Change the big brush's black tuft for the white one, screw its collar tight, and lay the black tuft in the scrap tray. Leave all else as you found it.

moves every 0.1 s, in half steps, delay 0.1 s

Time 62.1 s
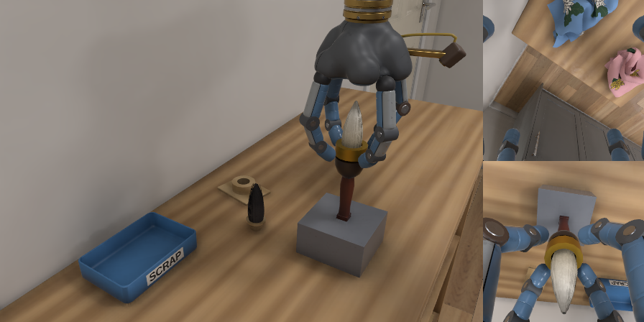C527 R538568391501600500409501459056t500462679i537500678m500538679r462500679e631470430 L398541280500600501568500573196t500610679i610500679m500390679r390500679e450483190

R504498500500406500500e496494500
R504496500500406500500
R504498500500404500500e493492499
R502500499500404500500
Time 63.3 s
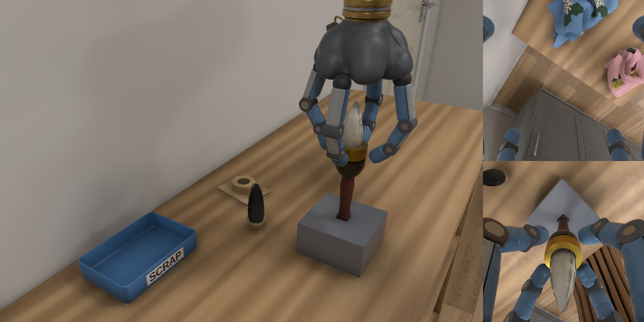C527 R537567391500600501586500449056t500462679i537500678m500538679r462500679e630466429 L398541280500600501568500573196t500610679i610500679m500390679r390500679e450483190

R504498500500404500500e496498500
R503498501500416500500
R503498501501452502500
hold
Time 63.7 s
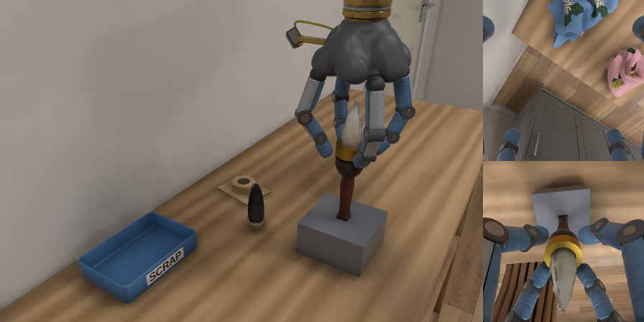C527 R538567390500600501599500516056t500462679i537500678m500538679r462500679e629465429 L398540280500600501568500573196t500610679i610500679m500390679r390500679e450483190

hold
R503498501500504500500t500501500m500499500
R503500501500506500500t500505500i496500500m500495500r504500500
R503500501500506500500
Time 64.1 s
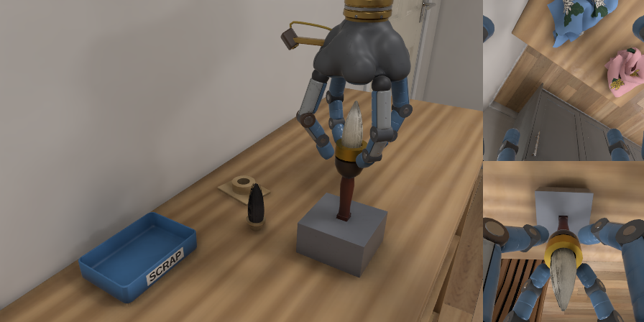C527 R537567391499600501598500521056t500462679i537500678m500537679r462500679e630465429 L398541280500600501568500573196t500610679i610500679m500390679r390500679e450483190

R504500500500506500500t500505500i496500500m500495500r504500500
R504498500498516501500t500505500i496500500m500495500r504500500e497498499
R504500500498532501500t500505500i496500500m500495500r504500500
R504500500500558500500t500500499i496500500m500500499r504500500
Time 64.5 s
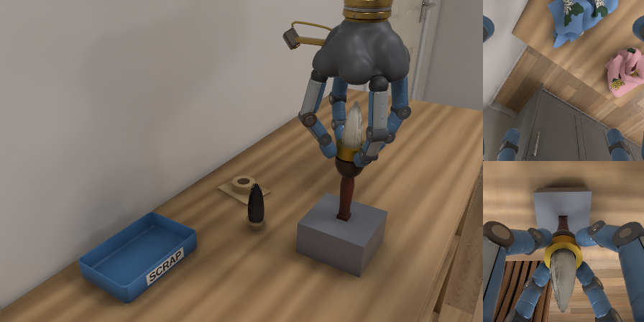C527 R538567391499600501599500514045t500468679i533500679m500532679r467500679e630465429 L398541280500600501568500573196t500610679i610500679m500390679r390500679e450483190

R503500501500582500500t500499499i501500500m500500499r505499500e491506500
R503500501500594500500t500508497i493500497m499490496r507499497
R504498500500596500500t500516494i482500491m500479491r518499491
R504498500500596500500t500522490i472500485m500471485r527499485e496506500
